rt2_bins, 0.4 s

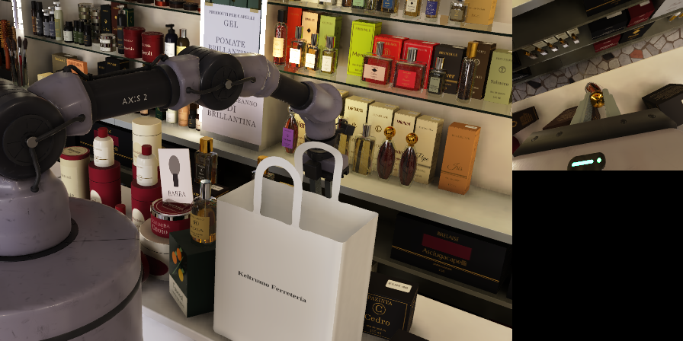R 418 -589 171, 14 -17 -98, -77 -64 0, 25. Camera -820 -169 780, 91 -19 -38, -18 -98 5

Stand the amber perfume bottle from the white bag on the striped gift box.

0 127 129 149 128 128 128 255
